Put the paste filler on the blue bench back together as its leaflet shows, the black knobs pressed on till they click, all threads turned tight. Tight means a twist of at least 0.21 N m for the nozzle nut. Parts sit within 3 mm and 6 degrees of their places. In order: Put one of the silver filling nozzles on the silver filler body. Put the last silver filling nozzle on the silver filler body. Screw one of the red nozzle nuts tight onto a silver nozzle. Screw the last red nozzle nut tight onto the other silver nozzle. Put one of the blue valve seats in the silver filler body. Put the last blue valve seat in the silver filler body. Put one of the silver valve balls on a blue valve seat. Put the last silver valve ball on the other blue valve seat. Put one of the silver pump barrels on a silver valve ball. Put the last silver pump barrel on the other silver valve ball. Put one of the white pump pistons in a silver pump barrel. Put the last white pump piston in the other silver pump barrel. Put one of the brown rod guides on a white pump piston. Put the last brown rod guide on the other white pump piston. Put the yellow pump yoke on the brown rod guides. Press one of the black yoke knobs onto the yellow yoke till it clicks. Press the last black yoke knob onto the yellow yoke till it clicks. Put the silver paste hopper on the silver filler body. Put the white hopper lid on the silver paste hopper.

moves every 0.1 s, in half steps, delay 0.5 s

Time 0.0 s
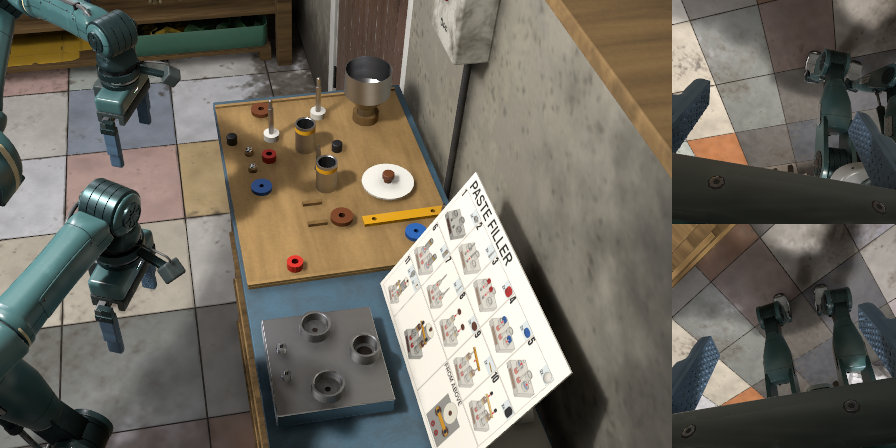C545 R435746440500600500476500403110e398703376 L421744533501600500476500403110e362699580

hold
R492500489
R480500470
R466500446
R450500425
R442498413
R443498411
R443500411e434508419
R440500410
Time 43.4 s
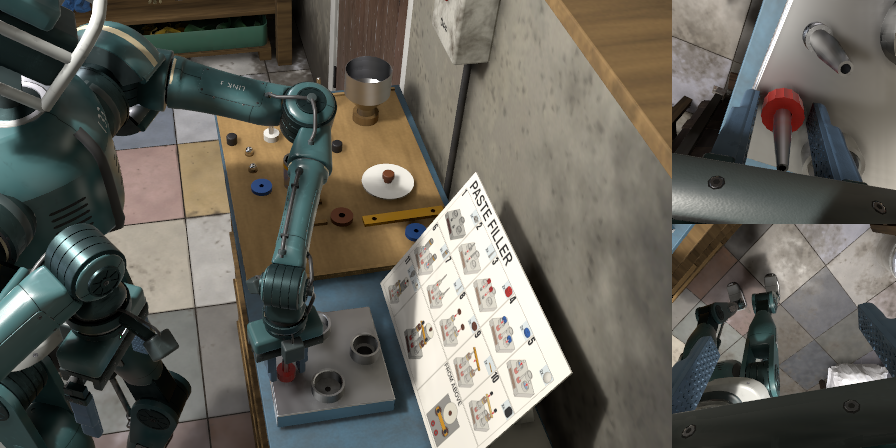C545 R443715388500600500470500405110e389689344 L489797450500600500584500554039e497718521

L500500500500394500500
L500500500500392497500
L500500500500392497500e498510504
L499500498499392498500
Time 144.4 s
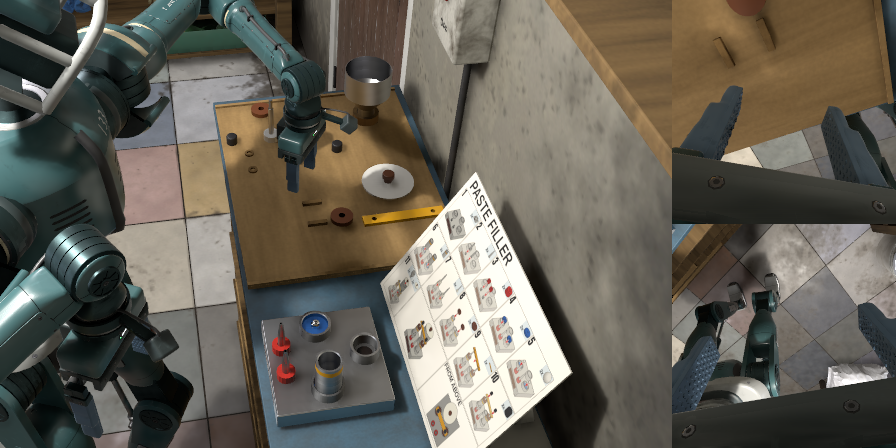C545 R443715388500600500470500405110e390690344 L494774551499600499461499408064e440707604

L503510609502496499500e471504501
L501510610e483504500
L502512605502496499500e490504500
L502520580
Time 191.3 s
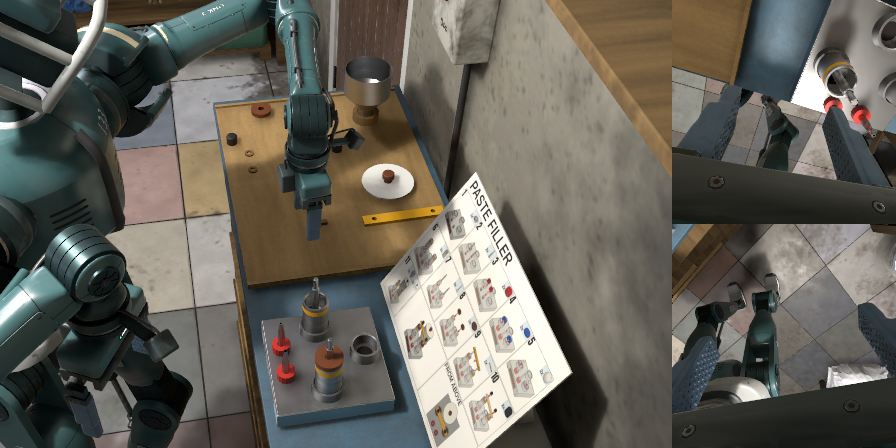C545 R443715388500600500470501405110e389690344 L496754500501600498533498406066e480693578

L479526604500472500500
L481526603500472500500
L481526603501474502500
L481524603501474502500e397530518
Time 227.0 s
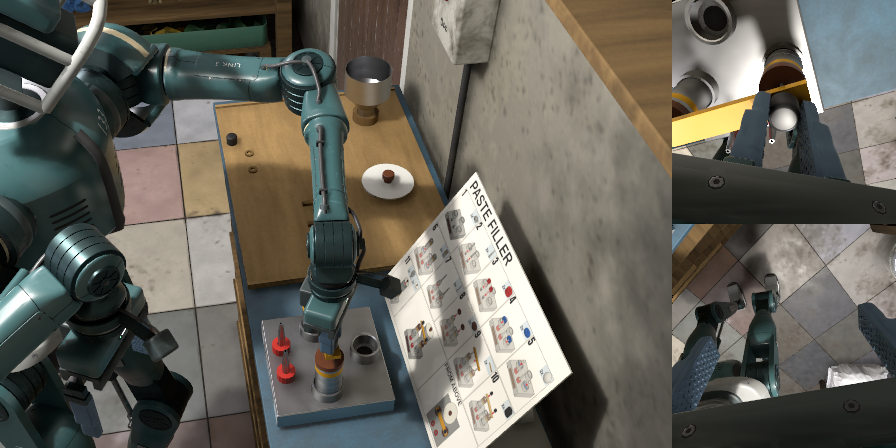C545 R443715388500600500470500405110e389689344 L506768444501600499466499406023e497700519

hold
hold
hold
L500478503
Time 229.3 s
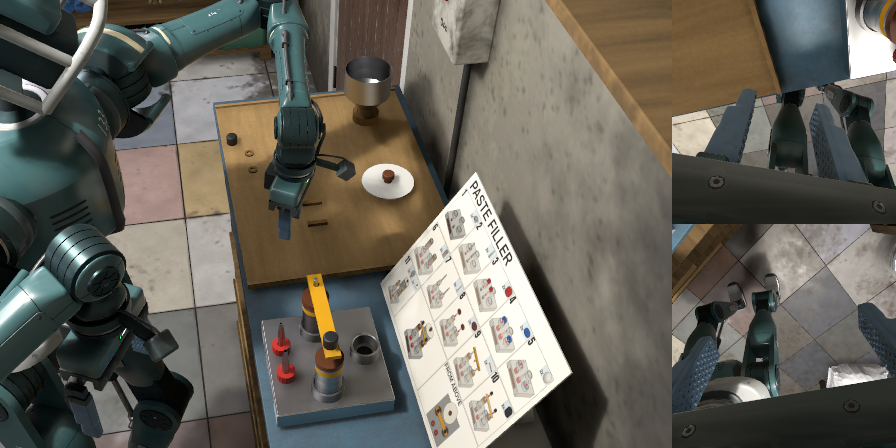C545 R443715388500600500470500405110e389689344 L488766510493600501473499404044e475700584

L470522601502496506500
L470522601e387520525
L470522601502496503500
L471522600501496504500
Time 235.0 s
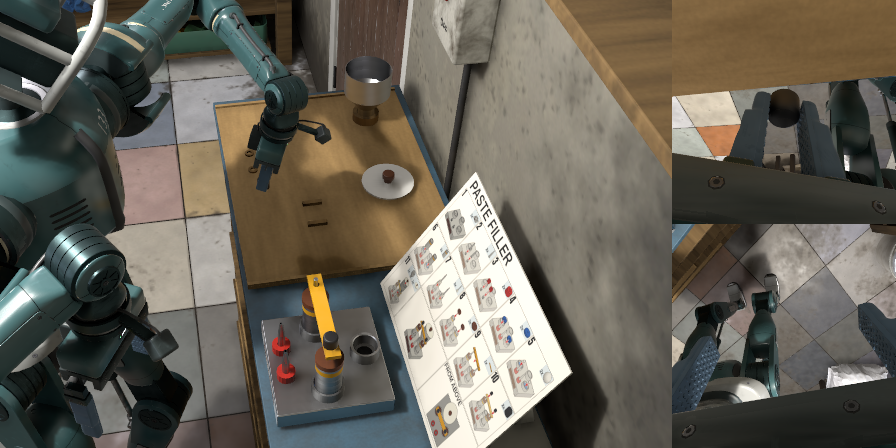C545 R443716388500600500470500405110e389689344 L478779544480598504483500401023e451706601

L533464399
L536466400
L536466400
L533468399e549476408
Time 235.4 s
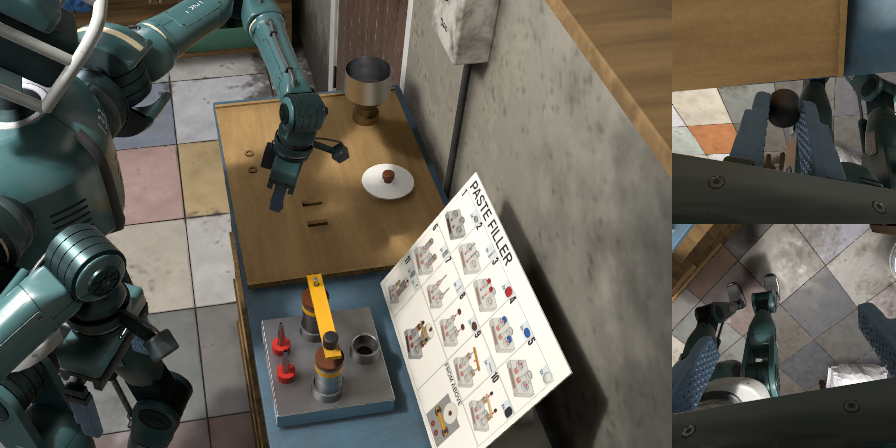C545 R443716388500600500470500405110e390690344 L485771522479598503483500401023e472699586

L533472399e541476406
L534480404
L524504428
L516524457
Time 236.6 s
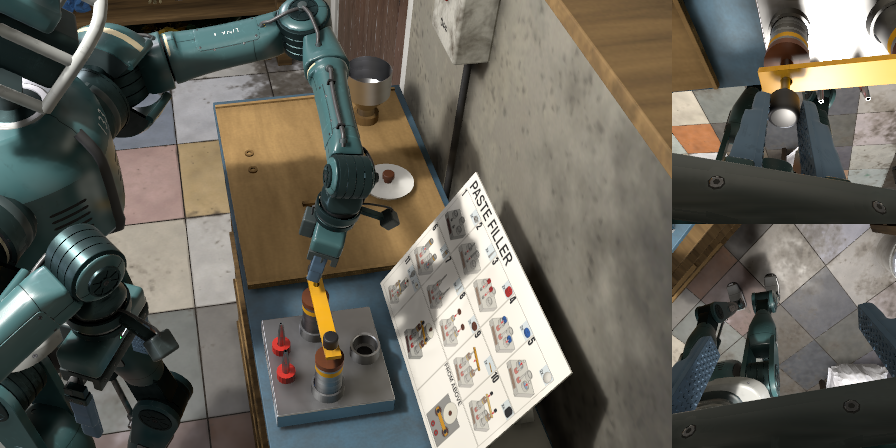C545 R443716388500600500470500405110e389690344 L500762475479598502483499401023e495692546

L503512500
L500512500
L500512500
L500514503
L501512502
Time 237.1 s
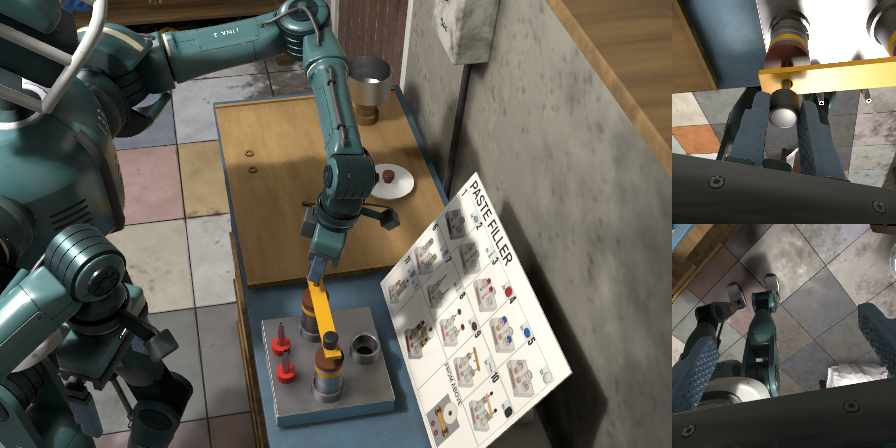C545 R443716388500600500470500405110e389690344 L500763476479598502483499401023e495693546

L500510500
L500512500
L500512500
L501516502502498499500
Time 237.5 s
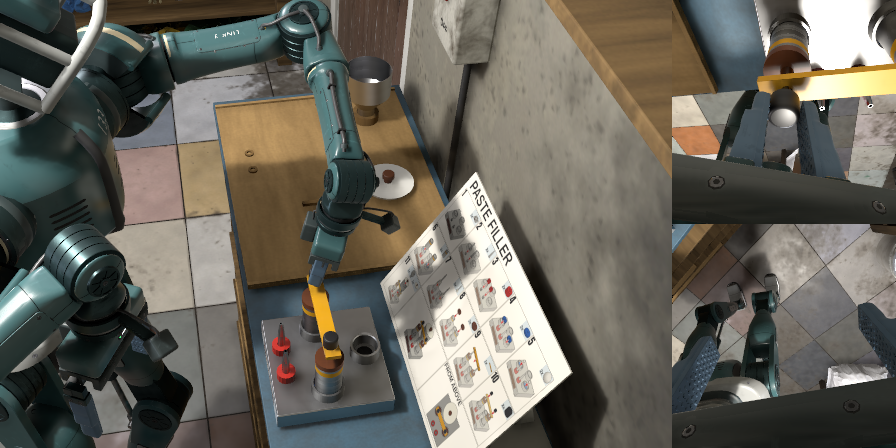C545 R443716388500600500470500405110e389690344 L501766476479598502483499401023e496695546

L501522502
L500526503
L500528503
hold
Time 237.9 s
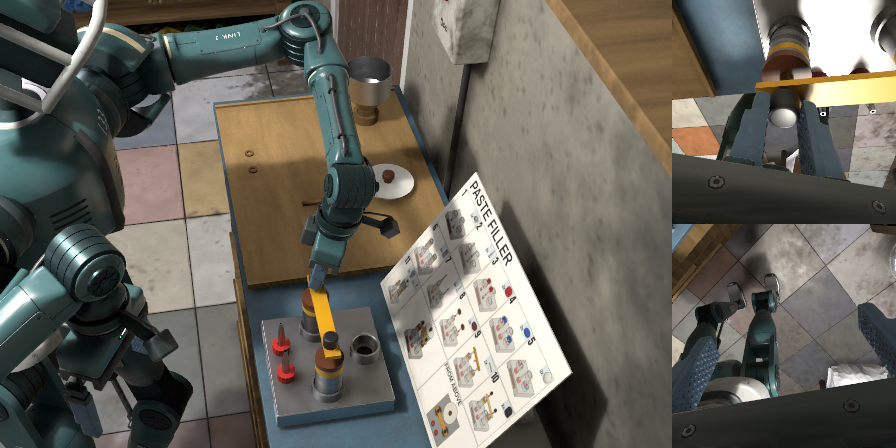C545 R443715388501600500470500405110e389690344 L501767476479598502483498401023e496695546

L500520503500502500500
hold
hold
L503502500
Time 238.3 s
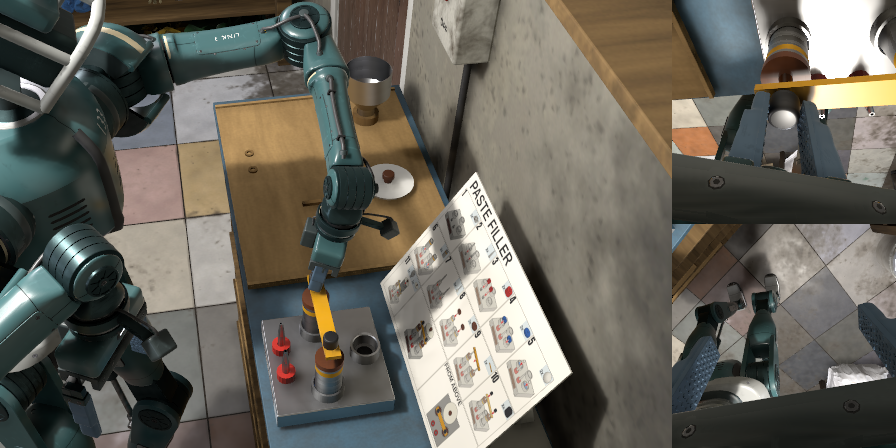C545 R443716388501600500470500405110e389690344 L501768475479598502484499401024e496696545

hold
hold
hold
L500500500
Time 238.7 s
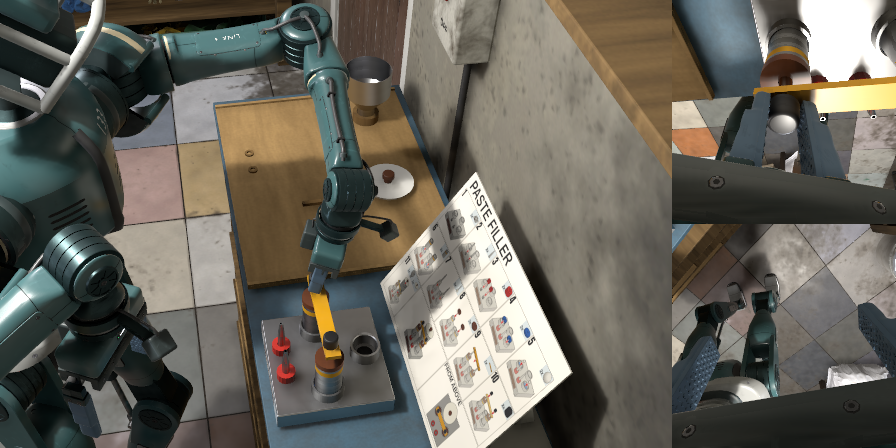C545 R443716388501600500470500405110e389690344 L501769475479598502484499401023e496696545

hold
hold
hold
hold
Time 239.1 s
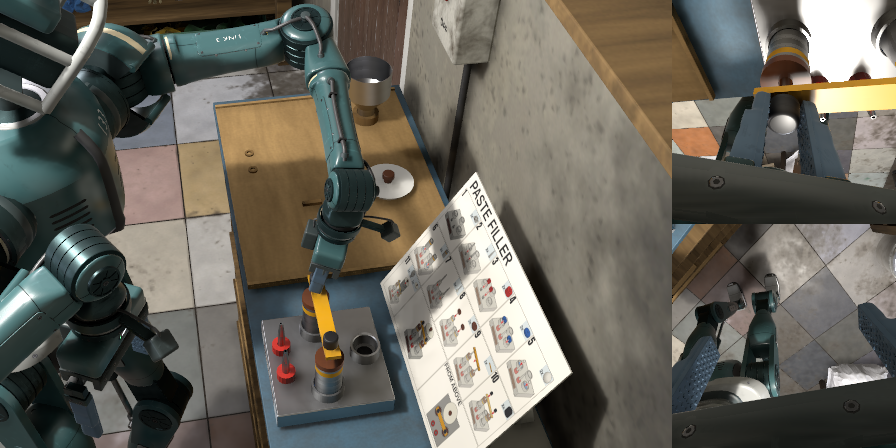C545 R443715388500600500470500405110e389690344 L501769475479598502484499401023e496696545

L500504500500500500517
L498512501
L498516504
hold
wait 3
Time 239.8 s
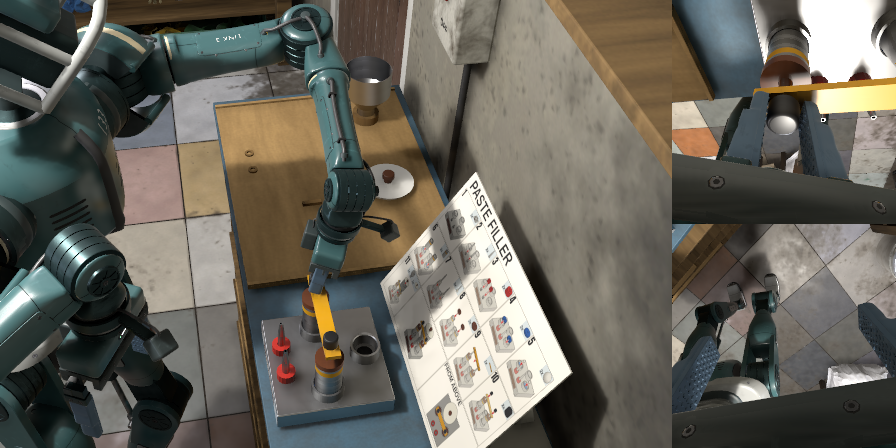C545 R443715388500600500470500405110e389690344 L501769475480598502484499401034e496696545

hold
L497500500
L497484500
L499470498
L499466498
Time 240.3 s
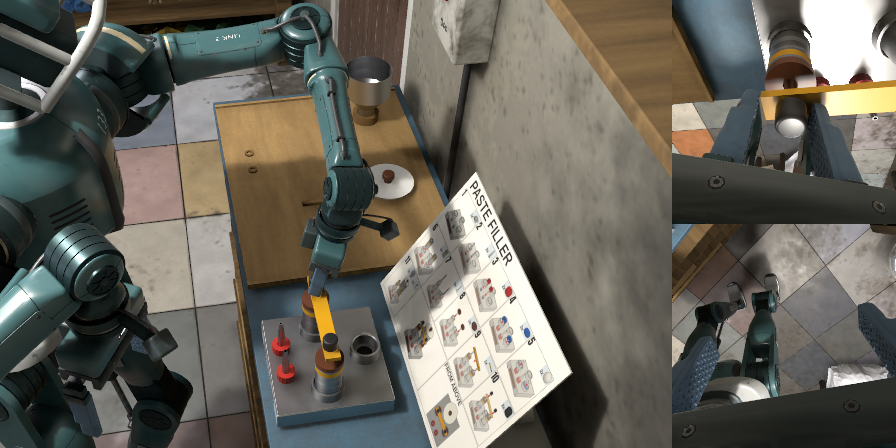C545 R443716388500600500470500405110e389690344 L501769476480598501484498401039e496697546

L500480500
L500492500
hold
hold
L503482510
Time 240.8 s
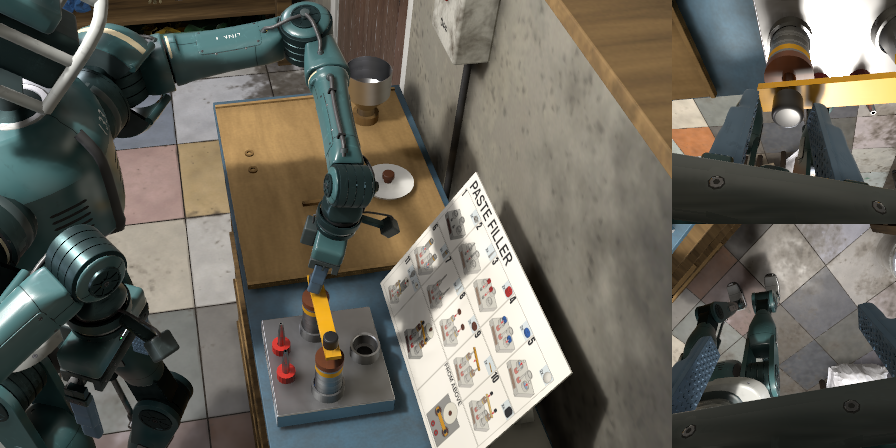C545 R443716388500600500470500405110e389690344 L501765476479598502484499401040e495694546

L506466525
L511468559500500497500
L514482591499500496500e470490581
L519496608e461498593
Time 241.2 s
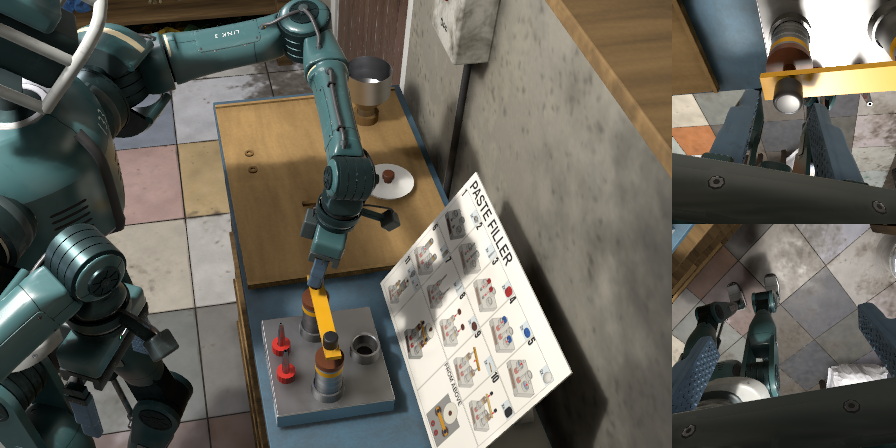C545 R443715388500600500470500405110e389690344 L501763476479598502483499401040e495694546

L520504609500500497488e457508588
L518508610500500497500e452512584
L520506609499500496500
L520506609499500496500
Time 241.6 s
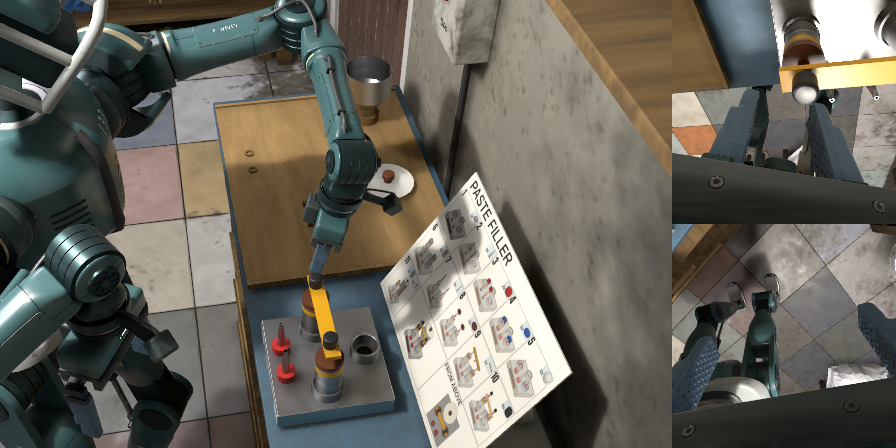C545 R443716388500600500470501405110e389690344 L502758485481598502483499401040e491692558

L519506608499500496500
L519504608502500496500
L520504609502500496500
L520506609499500496500
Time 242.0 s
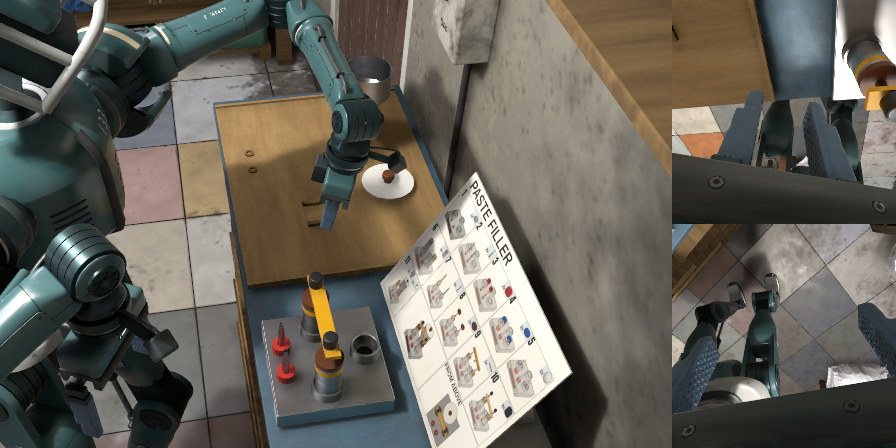C545 R443715388500600500470501405110e389690344 L507758508484599502484499401028e481694576

L520508609499500496500
L520506609502500496500
L520506609502500496500
L519506608499500496500
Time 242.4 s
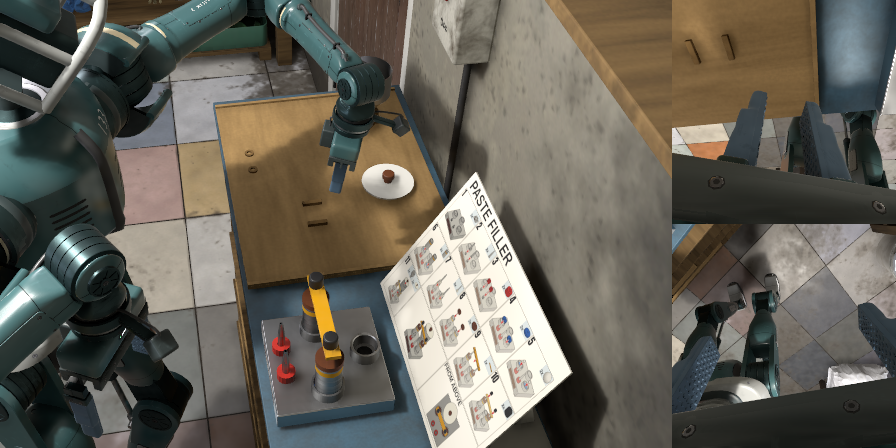C545 R443716388500600500470500405110e389690344 L511759531487599501484499401028e469698590

L519506608499500496500
L520506609501500494500
L521506611501500494500
L520504609501500494500
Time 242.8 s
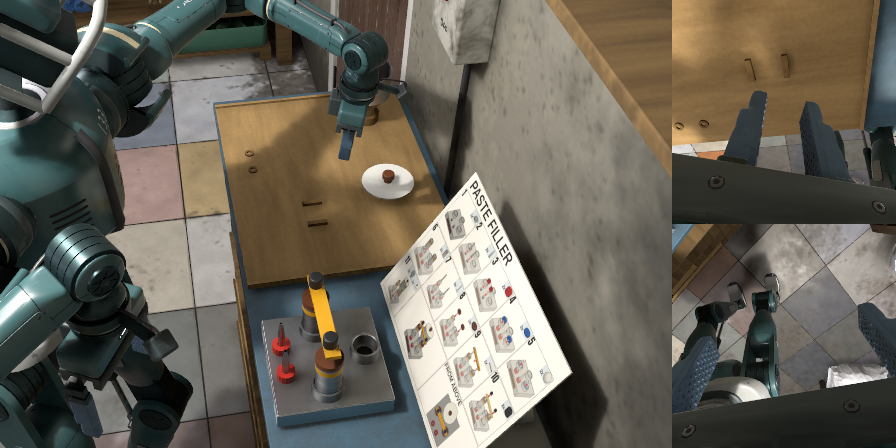C545 R443716388500600500470500405110e389690344 L516760555490599501484499401028e457702597

L521504608501500494500
L521506608
L520506609499500496500
L521506608501500494500
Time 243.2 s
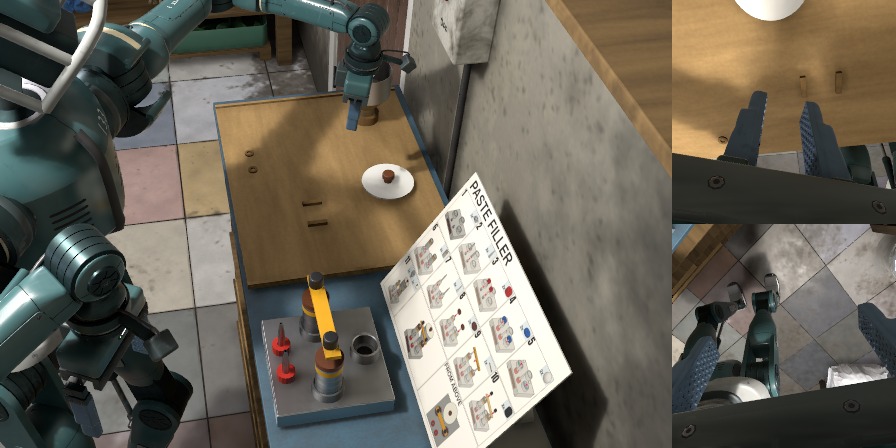C545 R443716388500600500470500405110e389690344 L520762579494600500483499401028e451705600

L521508604501500494500
Re501500502 L516514580e533490484
L510520552502500496500
L510512525
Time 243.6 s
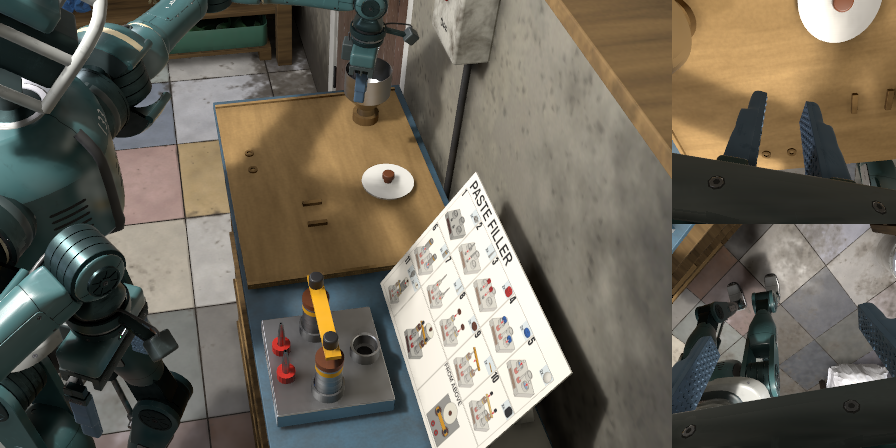C545 R443716388500600500470500405110e389690344 L524763602496600500484499401028e451705600

L503506508
hold
hold
L500516500
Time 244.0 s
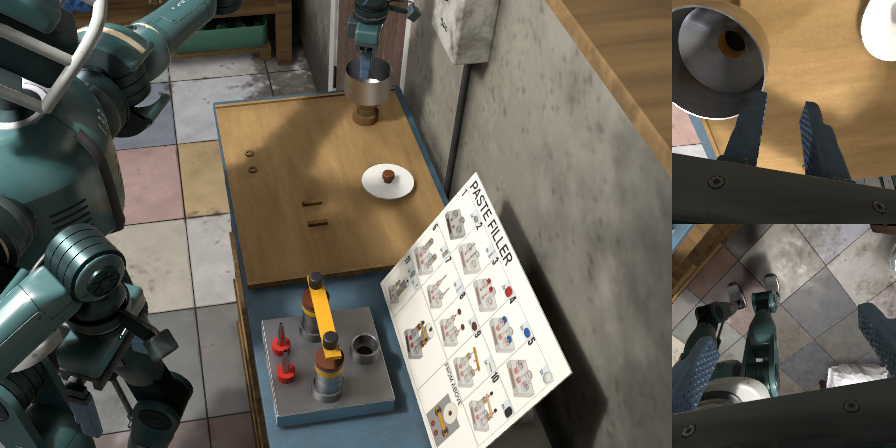C545 R443716388500600500470500405110e389690344 L528765621499600499483499401028e457703597

L497532500
L497548500
L498556501
L500552500
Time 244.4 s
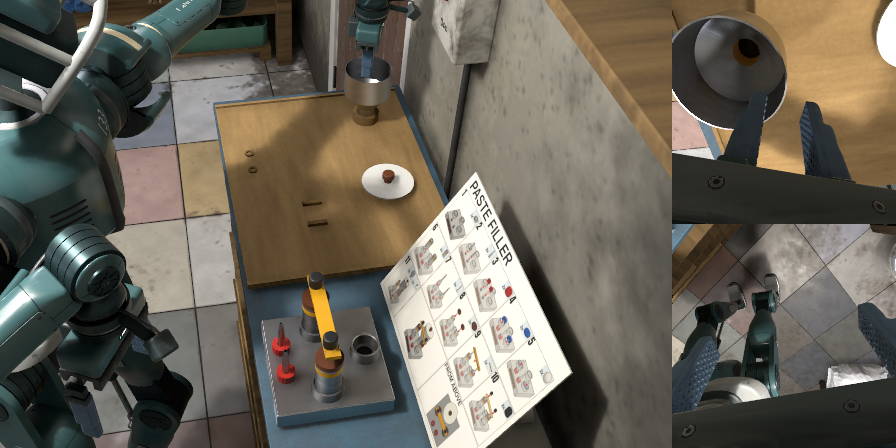C545 R443716388500600500470500405110e389690344 L528767623500600500483500401028e458704597

L500538500
L500520500
hold
hold
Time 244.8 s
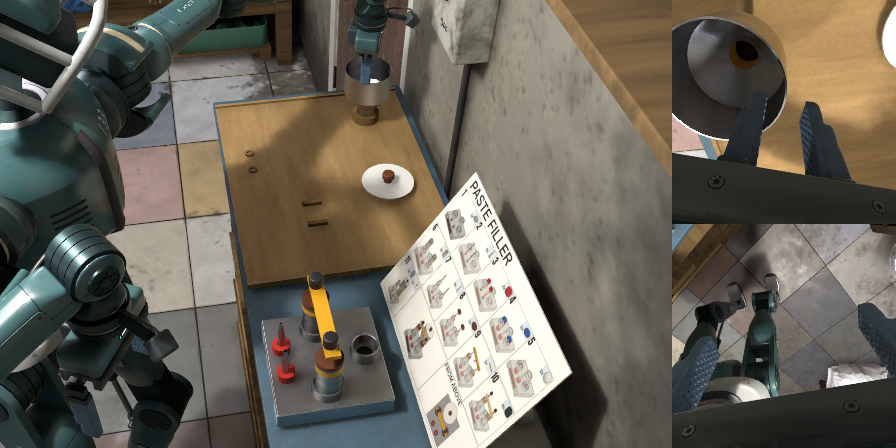C545 R443716388500600500470500405110e389690344 L528774623500600500484500401028e459705596

L500500500
L500500500500500500472
hold
hold
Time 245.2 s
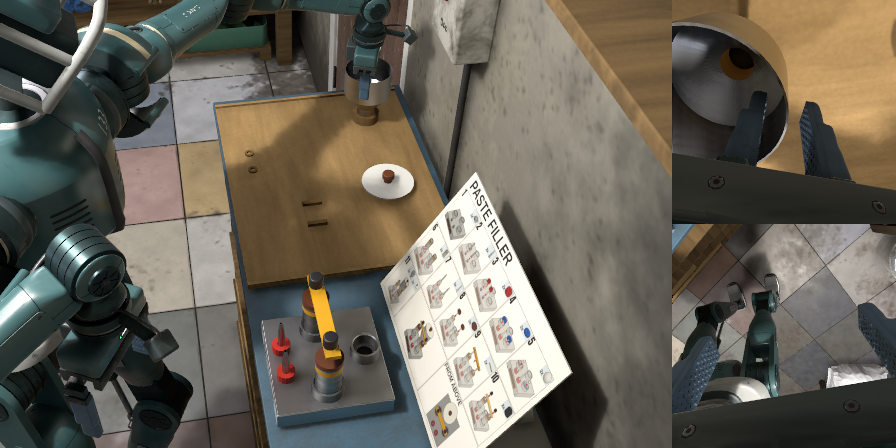C545 R443716388500600500470500405110e389690344 L528781623500600500484500401028e461706595

hold
hold
hold
L500496500
L500476500
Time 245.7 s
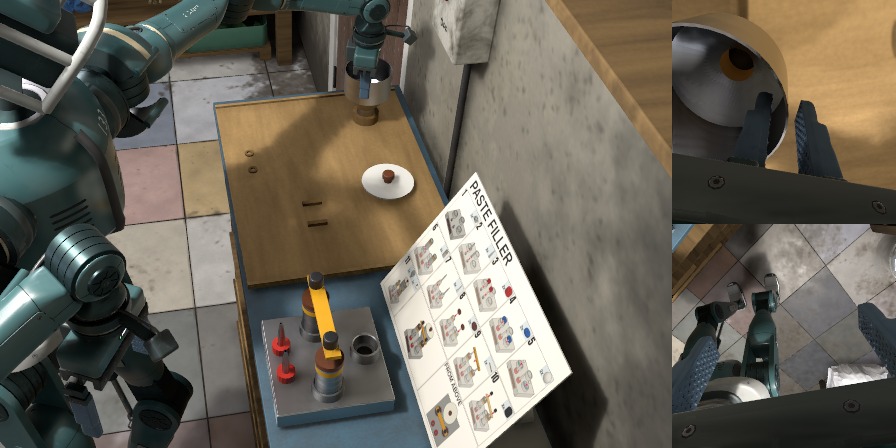C545 R443716388500600500470500405110e389690344 L528781623500600500484500401011e461706595

L500452493
L499444458500500500500
L498450422
L498464398
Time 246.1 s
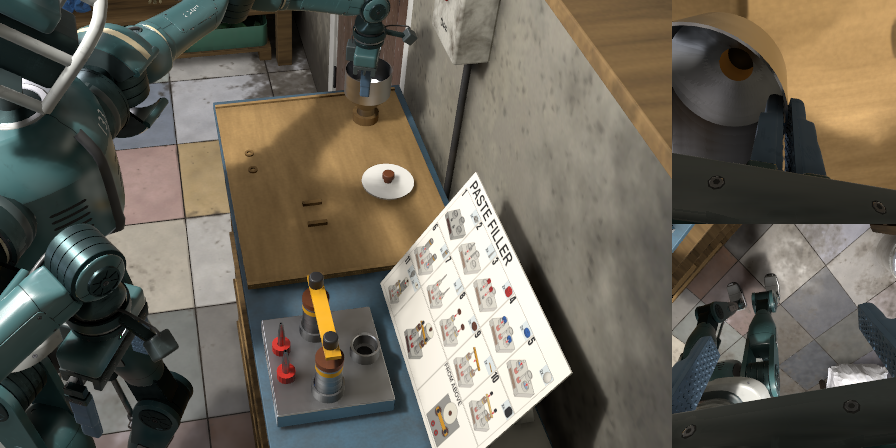C545 R443716388500600500470500405110e389690344 L528781623500600500484500401004e461706596

L496480389
L497490386
L495490385
L495490385
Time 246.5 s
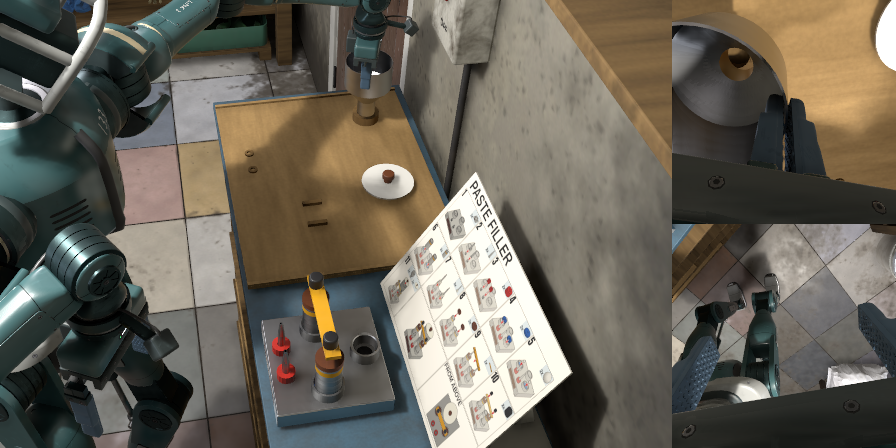C545 R443715388500600500470500405110e389690344 L528771615500600500484500401004e455705599

L494490386
Re500502500 L495490385e525486487
L497488386
L498486388
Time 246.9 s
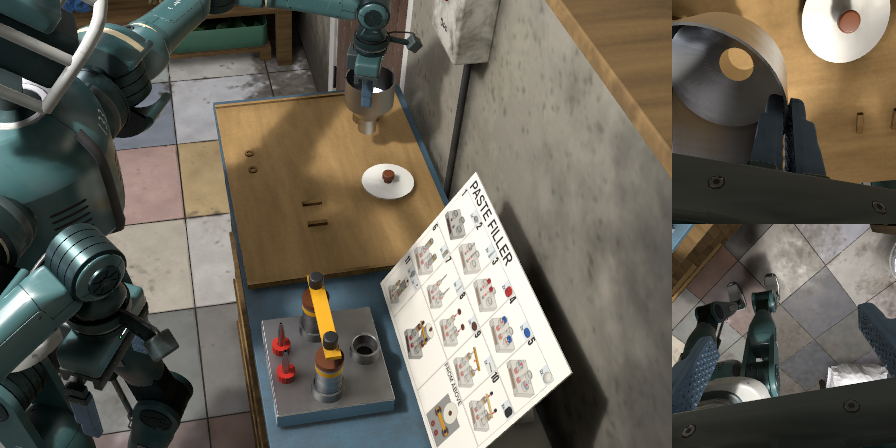C545 R443716388500600500470500405110e389690344 L527768591500600500484500401004e452705600

L495490388
L497490386
L497490386
L495488388e556478454
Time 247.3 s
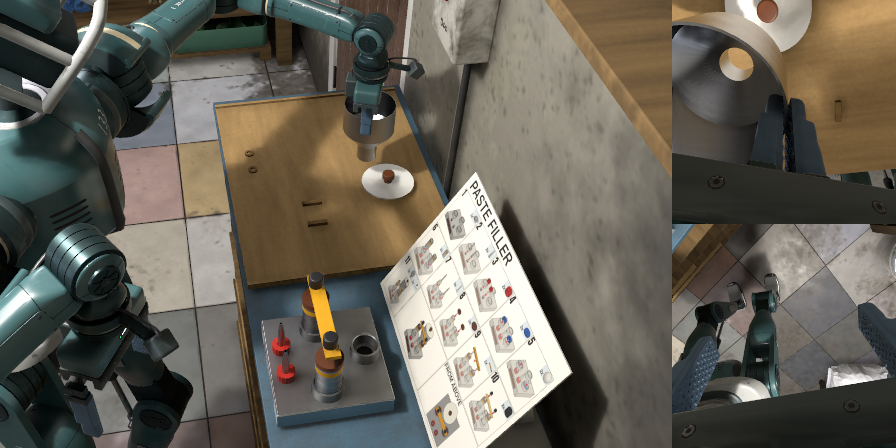C545 R443715388500600500470500405110e390690344 L526766567500600500484500401004e457703598

L495488388e557476449
L496486389e556480444
L496488389e556482437
L498488388e554480431
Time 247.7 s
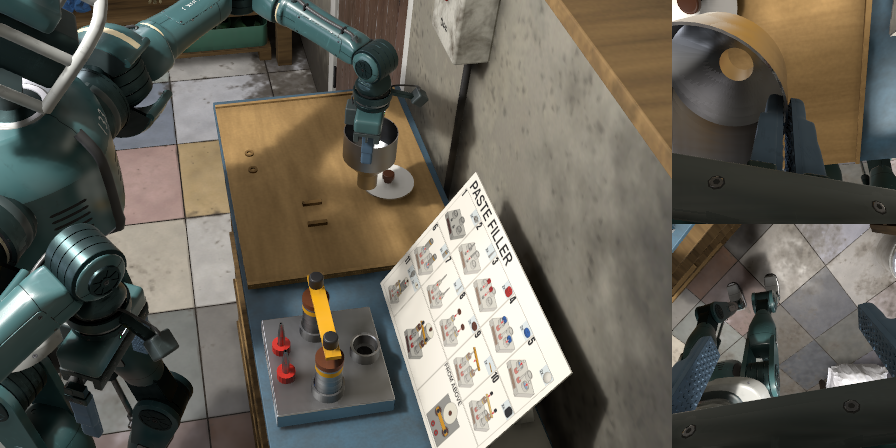C545 R443716388500600500470500405110e390690344 L525764543500600500484499401004e467700591

L498488388502500499500e554482421
L497488386e551486416
L495490388e544486414
L496488389
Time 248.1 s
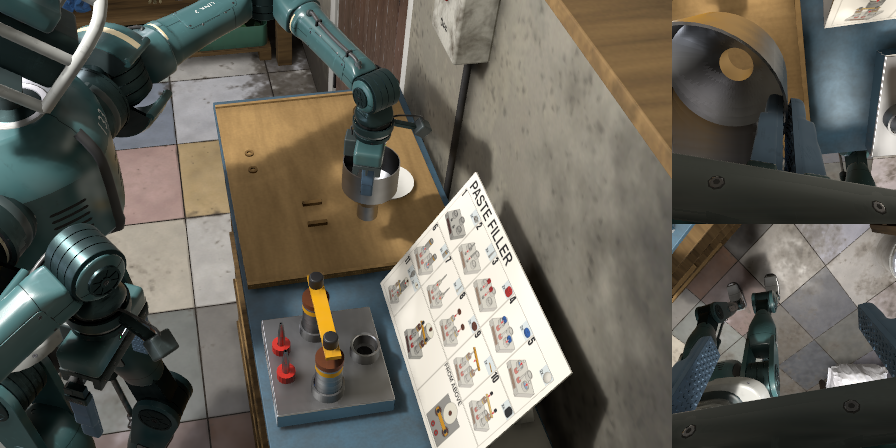C545 R443716388500600500470500405110e390690344 L523762519499600499483499401004e479696579

L498488388
L497488386500500497500
L495488388e520492399
L496490389e513496399
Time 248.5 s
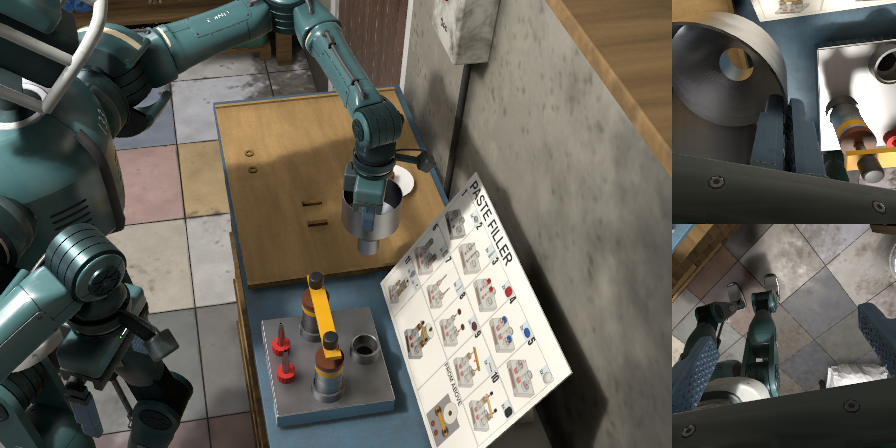C545 R443716388500600500470500405110e390690344 L522760494499600500483500401004e490692561

L497492394e508502398
L497504418e501504420
L497512445
L500510476
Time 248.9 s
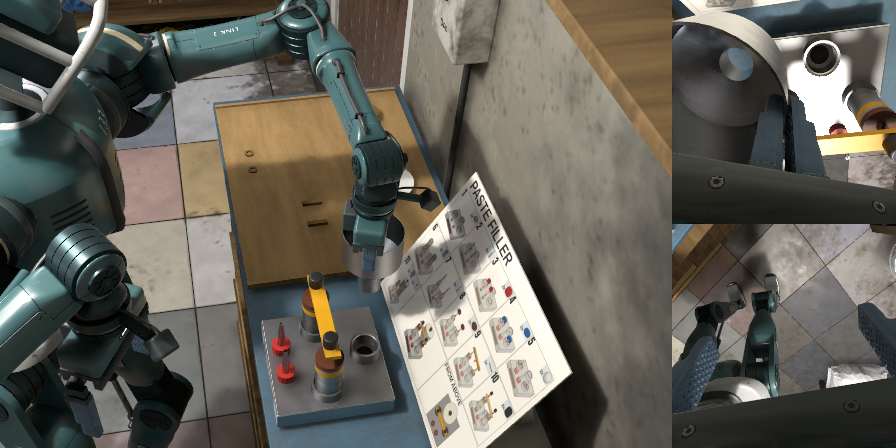C545 R443716388500600500470500405110e390690344 L521758470500600500484500401004e496691540

L501502494
hold
hold
L500500500
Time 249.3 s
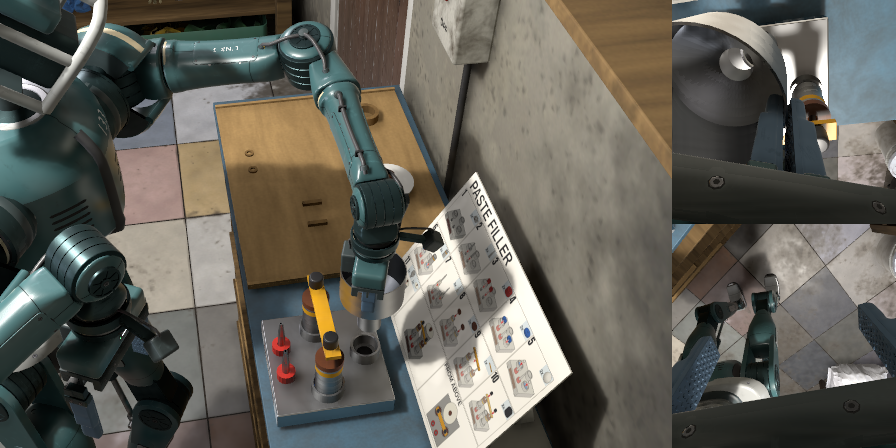C545 R443716388500600500470500405110e390690344 L520759452500600500484500401004e497692523

L500504500
L498508501
L498508501
L498510501
L499510498
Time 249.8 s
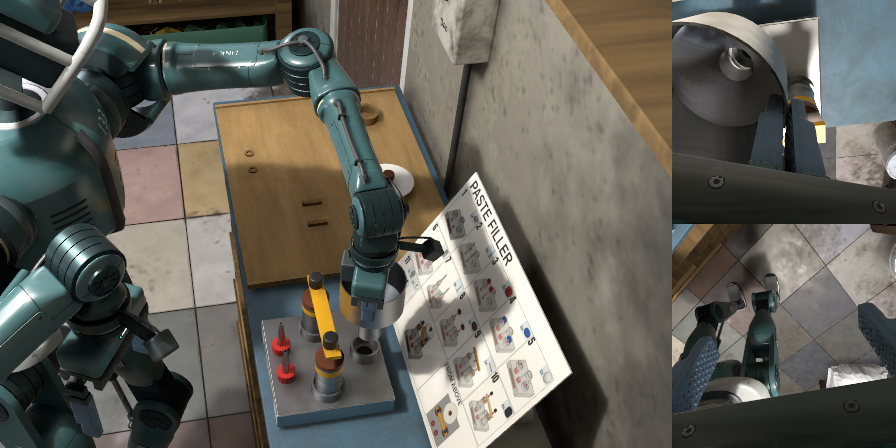C545 R443716388500600500470500405110e390690344 L520759451500600499484499401004e497693522

L499510498
L500510500
L498510501
L498508501
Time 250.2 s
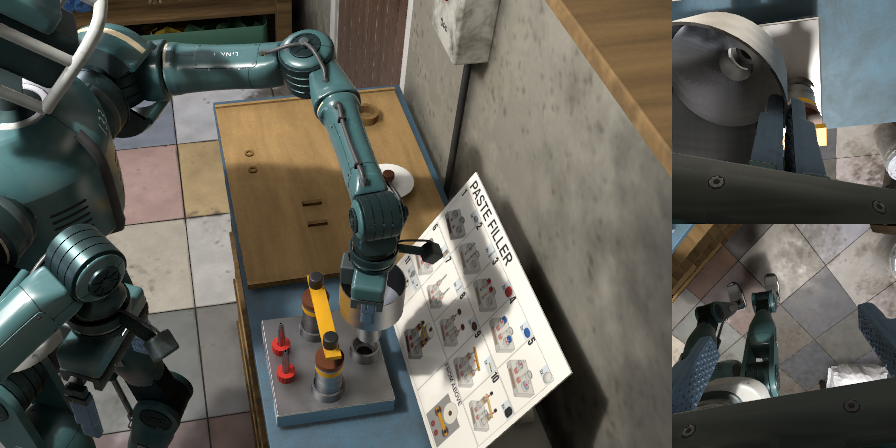C545 R443716388500600500470500405110e390690344 L520761451500600499484499401004e497694522

L498508501
L497510500
L497510500
L499510498
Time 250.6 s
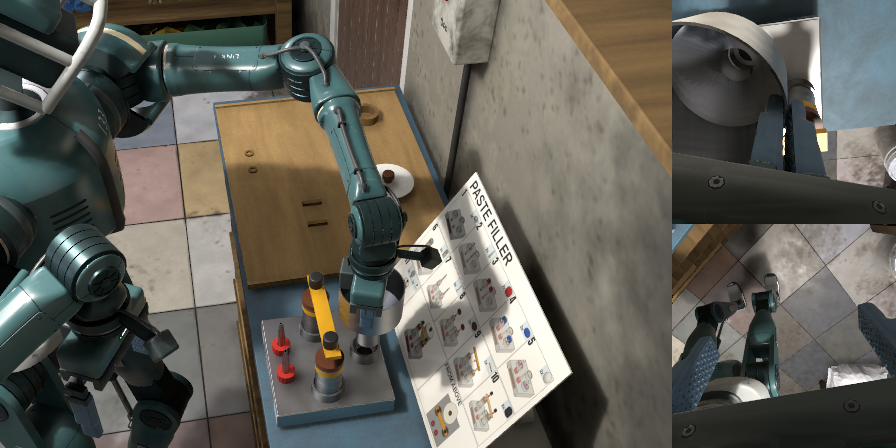C545 R443716388500600500470500405110e390690344 L520764451500600499484499401004e497695522

L500510500
L500510500
L501510502
L501512502
